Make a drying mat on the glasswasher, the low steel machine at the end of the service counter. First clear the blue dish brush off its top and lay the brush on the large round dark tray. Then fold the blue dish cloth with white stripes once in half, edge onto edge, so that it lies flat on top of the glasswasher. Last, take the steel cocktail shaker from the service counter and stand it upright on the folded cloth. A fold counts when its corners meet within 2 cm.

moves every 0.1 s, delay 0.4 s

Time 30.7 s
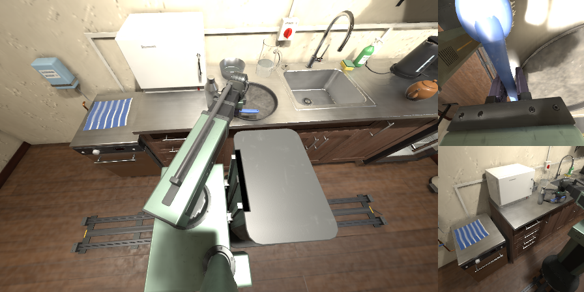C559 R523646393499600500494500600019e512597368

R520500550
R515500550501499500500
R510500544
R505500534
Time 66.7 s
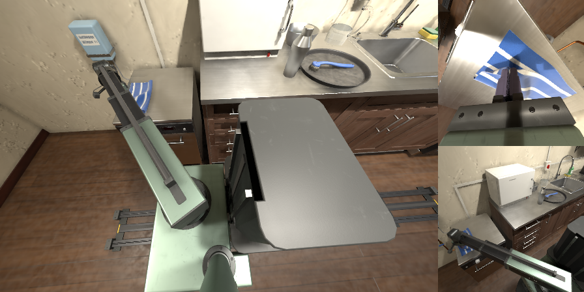C559 R365646414501600500416500554002e380597394

hold
hold
hold
R482500504
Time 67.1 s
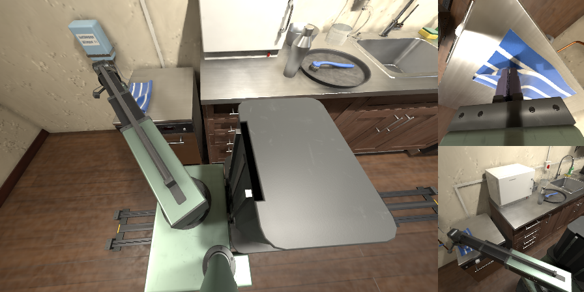C559 R365646414501600500416501554002e380597394

R468500508
R476501506
R493500502
hold
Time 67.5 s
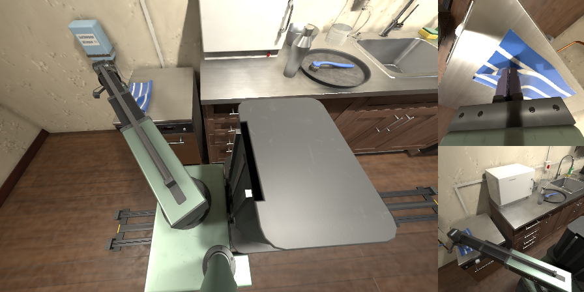C559 R364646414501600500416501554002e380597394

hold
hold
hold
hold
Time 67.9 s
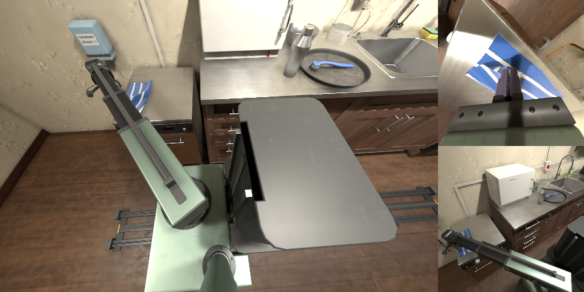C559 R356646416501600500416501554002e371597397

hold
hold
hold
hold
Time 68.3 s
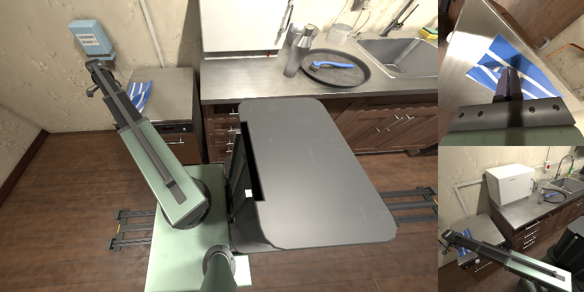C559 R356646416501600500416501554002e371597397

hold
hold
hold
hold
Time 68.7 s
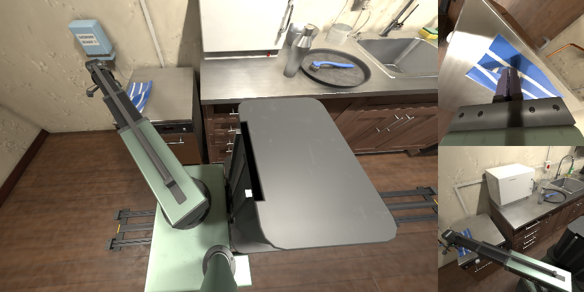C559 R356646416501600500416501554002e371597397

R500498500
R500492500e500492500
R500486500e500486500
R500485500e500485500
R500491500e500491500
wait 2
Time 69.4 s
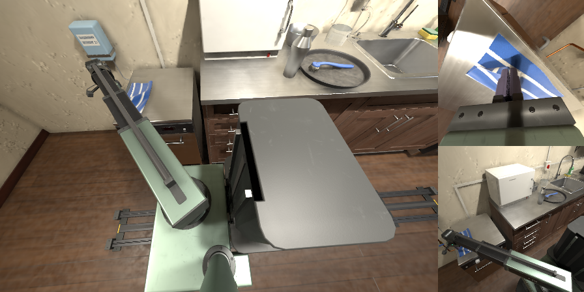C559 R356646416501600500416501554002e371597397

hold
hold
hold
hold
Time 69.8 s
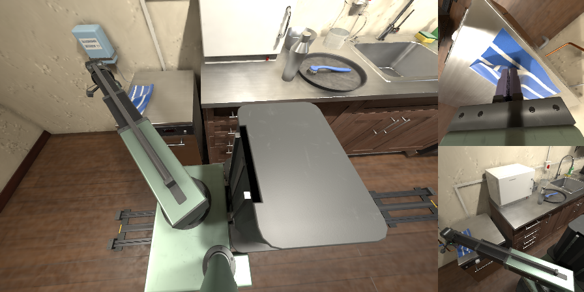C559 R356646416501600500416501554002e371597397

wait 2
R502500485
R504500473
R504499480
hold
R500500500
hold
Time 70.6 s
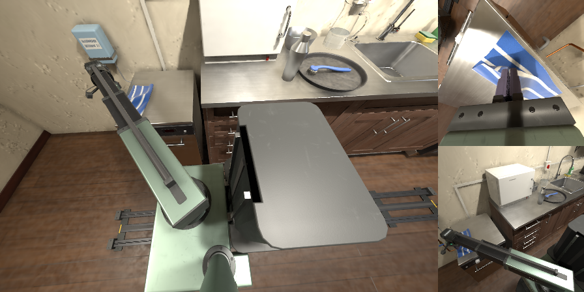C559 R357646410501600501416500554002e373597391

hold
R500501500
R500505500e500505500
R500513500e500513500
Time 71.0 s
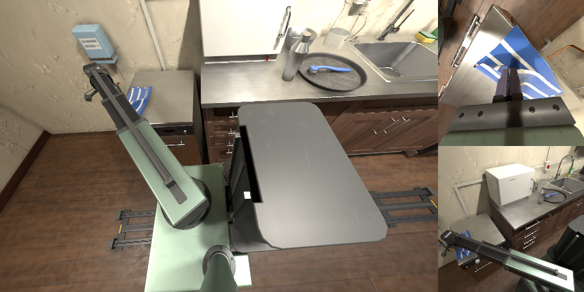C559 R357646409501600500416501554002e373597389

R500521500e500519500
R500526500e500522500
R500528500e500522500
R500528500e500521500
R500525500e500521500
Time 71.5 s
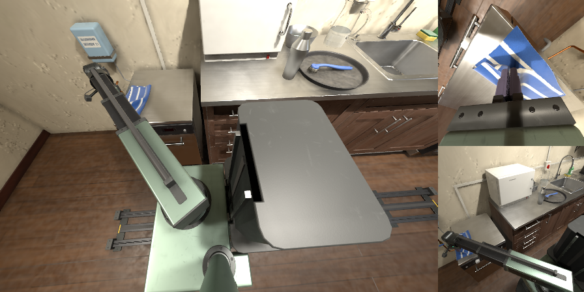C559 R357646409501600500416501554002e373596389

R500519500e500519500
hold
hold
hold
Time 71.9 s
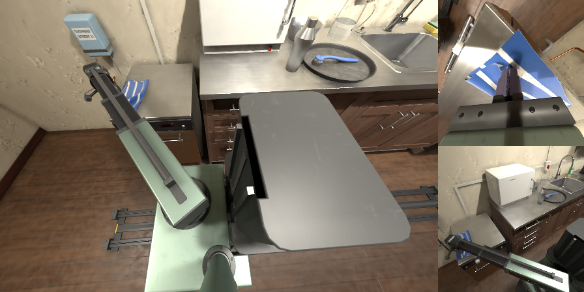C559 R357646409501600500416501554002e373596389

hold
hold
hold
R500502500
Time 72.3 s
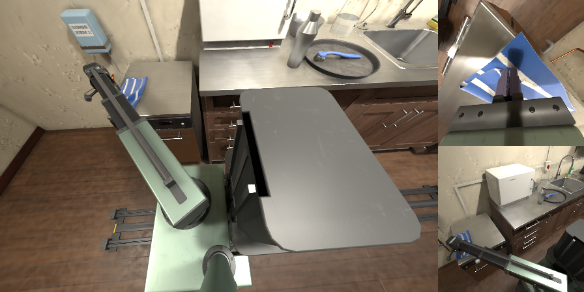C559 R357646409501600500416501554002e373597389

R500503501
R500503501
R500503500
R500503500
R500503500
R500500500
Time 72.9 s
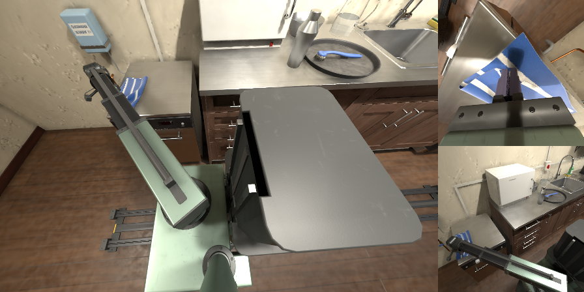C559 R357646409501600500416501554002e373597389

hold
hold
hold
hold
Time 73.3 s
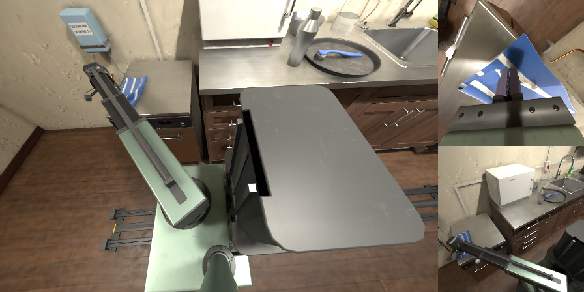C559 R357646409500600500416500554002e373597390

R509500501500496500500
R520500502500493500500
R527500502500491500500
R530500502500489500500
R528500502500490499500
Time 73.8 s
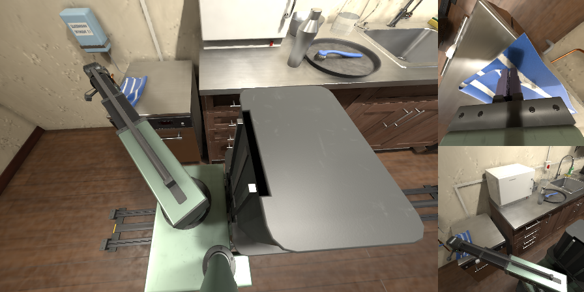C559 R357646409501600500416500554002e373597390

R521500501501492499500
R511500501
R504500501500498500500
hold
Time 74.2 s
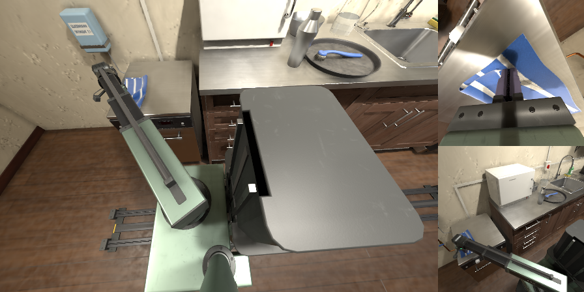C559 R369646410500600500408500540002e385597390

hold
hold
R500495500e499495499
R500489500e500488499
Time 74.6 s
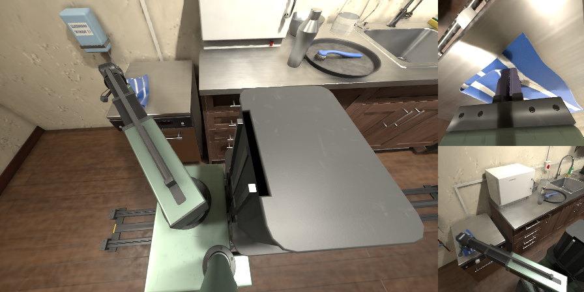C559 R373646410500600500406500535002e388597390

R500485500e499485499
R500487500e499487500
hold
hold
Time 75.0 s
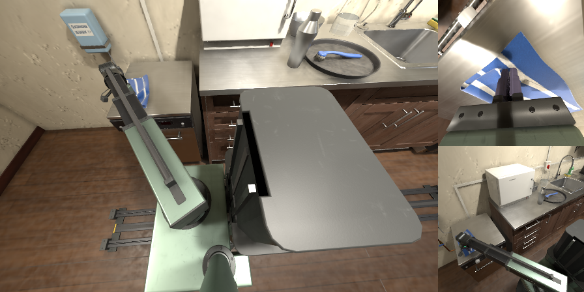C559 R373646410500600500406500535002e388597390

hold
hold
R498500499500504500500
R496500498500509500500
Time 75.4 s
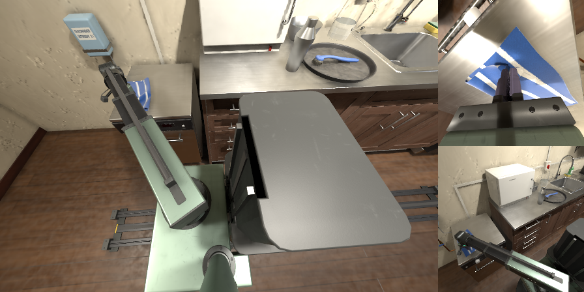C559 R373646410501600501406500535002e388597389

R494500498500512500500
R494500498500513500500
R495500499500511500500
R496500499500508500500
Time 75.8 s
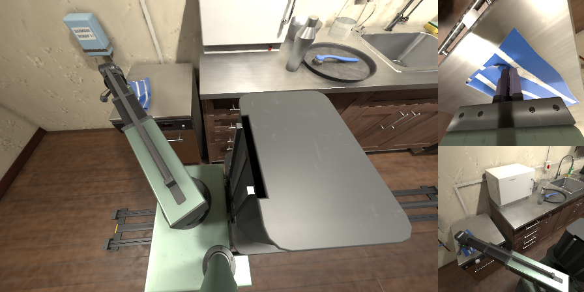C559 R373646410501600501408500539002e388597389

R498500499500505500500
hold
hold
R500500500500500500533
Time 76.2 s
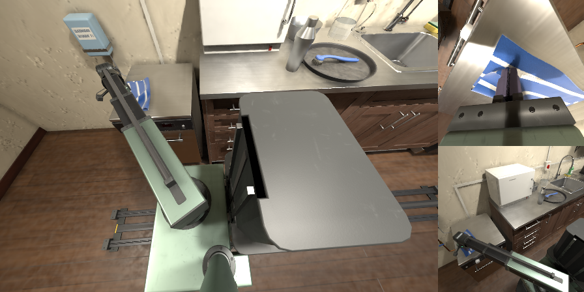C559 R370646409501600500416500554002e386597389

hold
hold
hold
hold
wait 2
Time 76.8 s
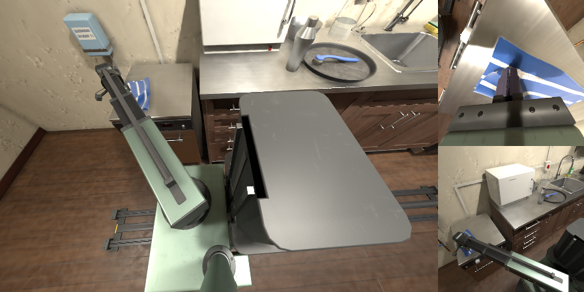C559 R370646409501600501418500557002e385597389

hold
hold
hold
R500498501
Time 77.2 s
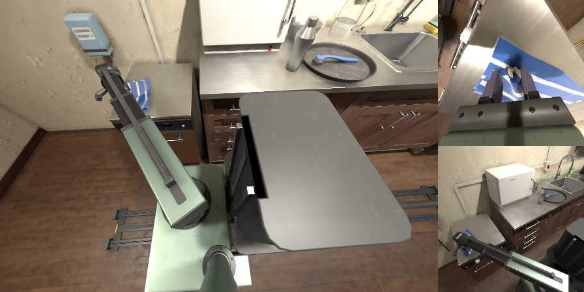C559 R370646409501600500418500557035e385597389

R500491501e500491501
R500483500e500483500
R500477499e500479500
R500477500e500478500
R500482500e500482501
R500491500e500491500
hold
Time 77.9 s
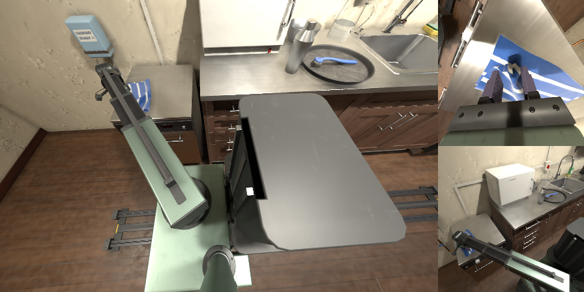C559 R370646409501600500418500557035e385596389

hold
hold
hold
R496500508500505500536
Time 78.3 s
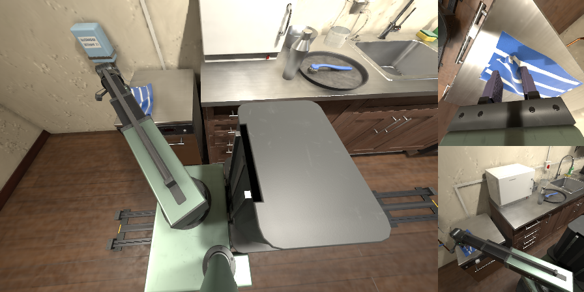C559 R370646409501600500418500557035e385597389

R492500517500511500500
R489500523500514500500
R488500525500516501500
R487500527501518501500
R487500527501518500500
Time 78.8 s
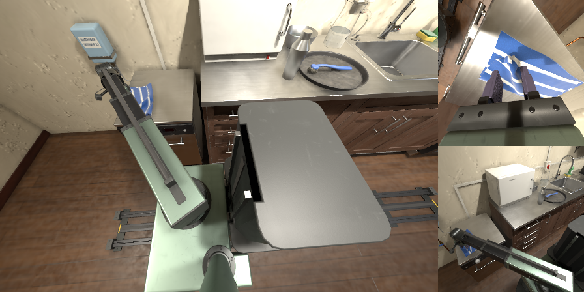C559 R369646411501600500421500561035e383597392

R487500527500517500500
R487500527500517501500
R487500527501518501500
R487500526501518500500
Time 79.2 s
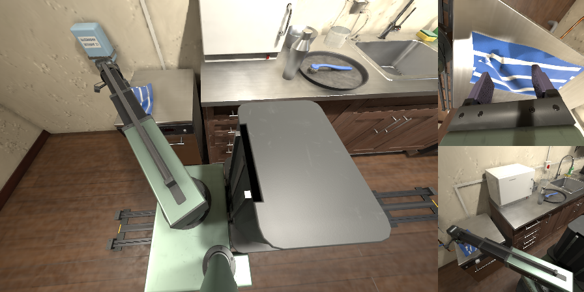C559 R364646421500600501437499577071e379597401

R488500527500517500500
R488500526500516501500
R490500522501514501500
R492500517501511500500
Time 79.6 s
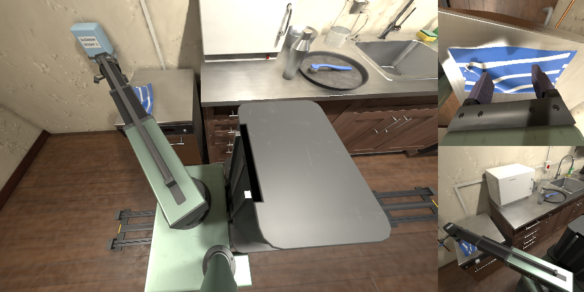C559 R358646433500600501460499592071e373597412

R496500510500506500500
hold
hold
hold
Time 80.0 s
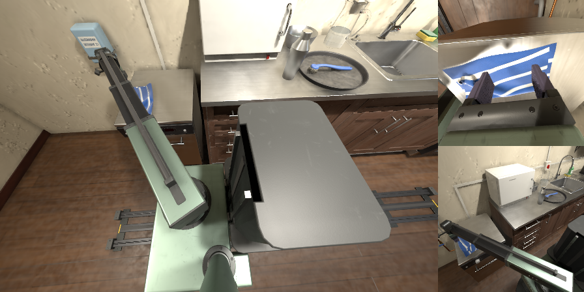C559 R353646444500600502484498599071e368597423

R498500499
R496500499
R497500499
hold
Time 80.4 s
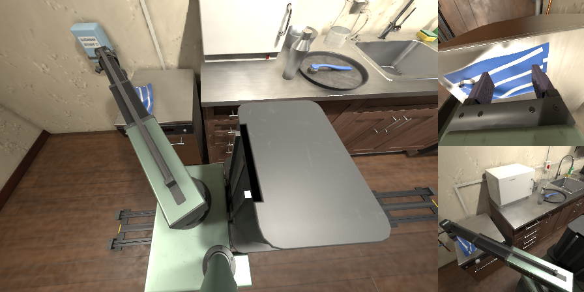C559 R352646447500600502489498599071e367597425

hold
hold
R500502500
R500508500e500508499
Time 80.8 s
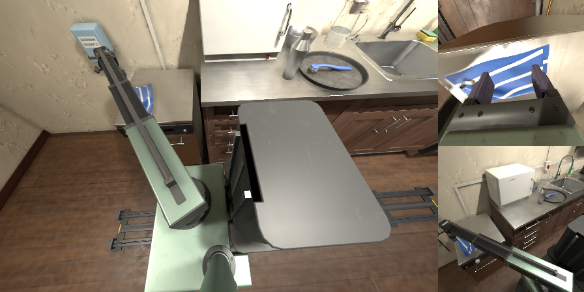C559 R351646446500600502489498599071e366597425

R500517500e500516500
R500524500e500521500
R500527500e500522500
R500527500e500522500
R500524500e500522500
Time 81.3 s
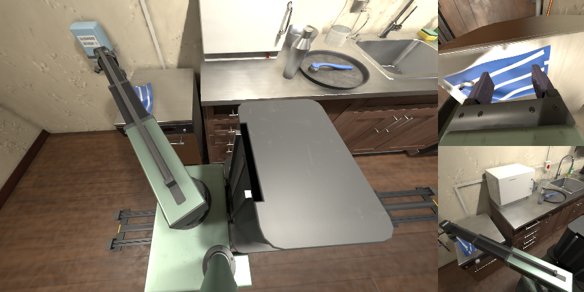C559 R351646446500600502489498599071e366596425

R500518500e500518500
R500509500
hold
hold
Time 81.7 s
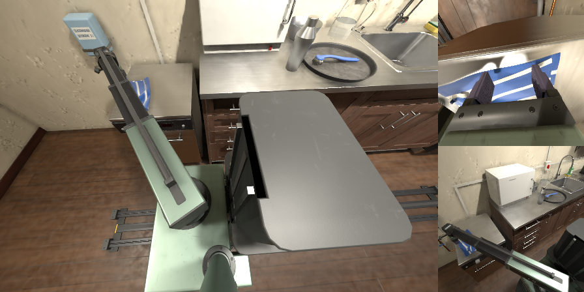C559 R351646446500600502489498599071e366596425

hold
hold
hold
R500501500
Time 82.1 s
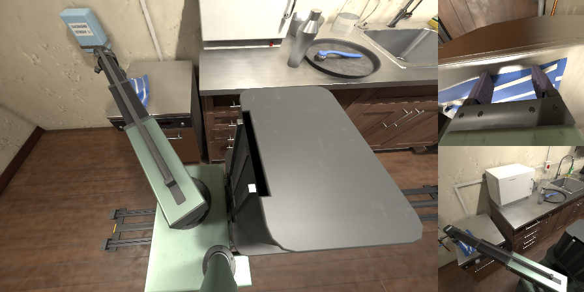C559 R351646446500600502489498599071e366597425

R500502500
R500503500
R500503500
R500502500
R500500500
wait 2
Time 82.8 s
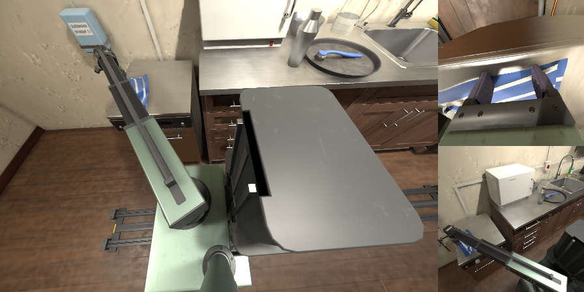C559 R351646446500600502489498599071e366597425

hold
hold
hold
R500501500
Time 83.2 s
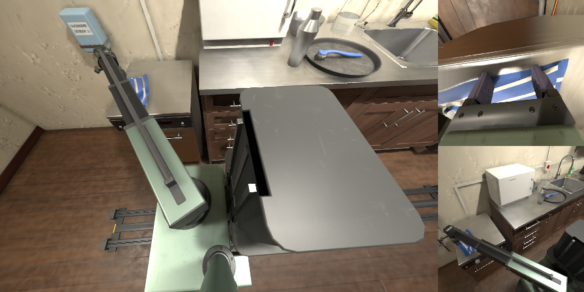C559 R351646446500600501489498599071e366597425

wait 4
R500501503500500500522
R501501506
R502501507500500500500
R502501507
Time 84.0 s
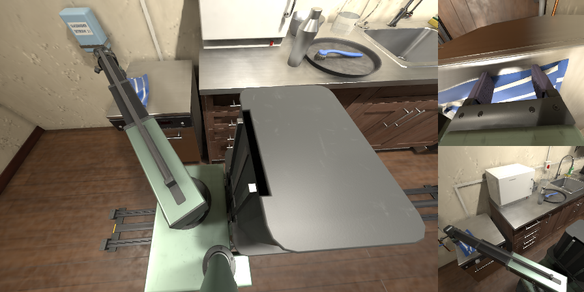C559 R351646446500600501489499599071e366597425

R502501507
R501501505
R501501503
R500501502
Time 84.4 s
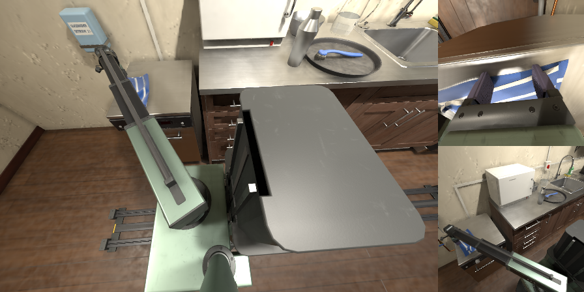C559 R352646448500600501489499599080e366597427

hold
hold
hold
R500496501e500495500
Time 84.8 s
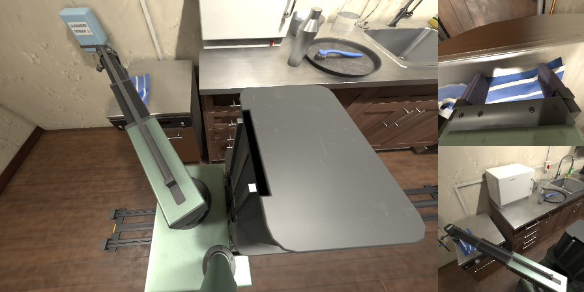C559 R352646450500600501489499599093e367597429

R500488501e500487500
R499479500e500481500
R499476499e500478500
R500478500e500478500
R500483500e500483500
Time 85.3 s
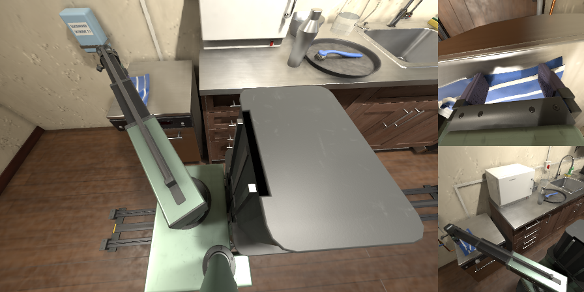C559 R353646450500600501489499599093e367598429

hold
hold
R500501500
hold
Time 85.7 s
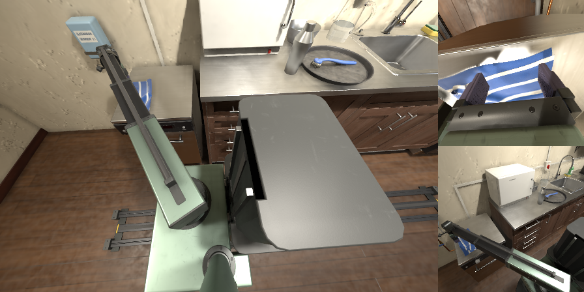C559 R352646450500600501489499599093e367598429

hold
R506500490500502500460
R511500478499505500460
R515499470499507500460
R517500468499507500500
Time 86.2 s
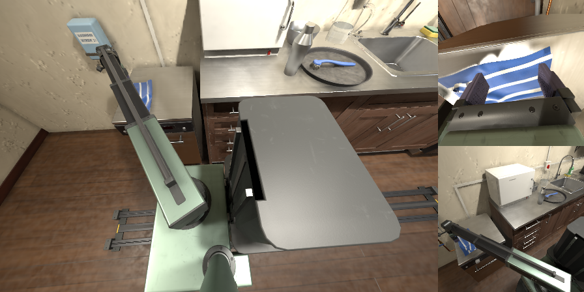C559 R352646450500600501489499599093e367597429

R518500466499507500500
R518500467499508500500
R515500471499507500500
R511500478499505500500
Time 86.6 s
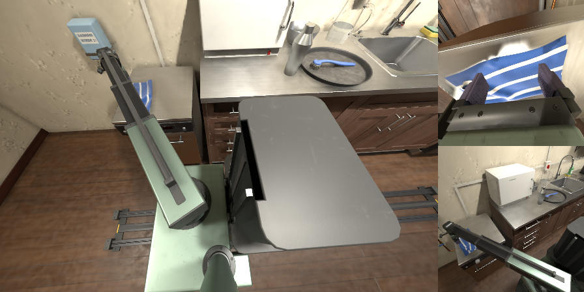C559 R357646442500600500496500600093e371597421

R506500489
R502500497500500500460
R500500500500500499460
R500500500500500499460
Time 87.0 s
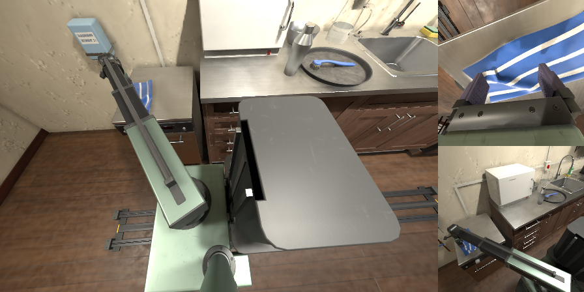C559 R365646427499600499508501600085e380597406

R500500500500500500500
hold
hold
hold
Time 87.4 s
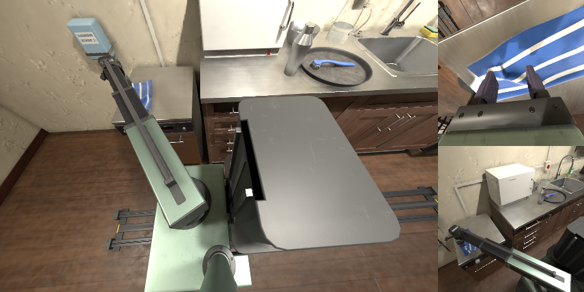C559 R366646425500600499509501600053e380597405

hold
R500503501
R500509501e500509500
R500517500e501516500
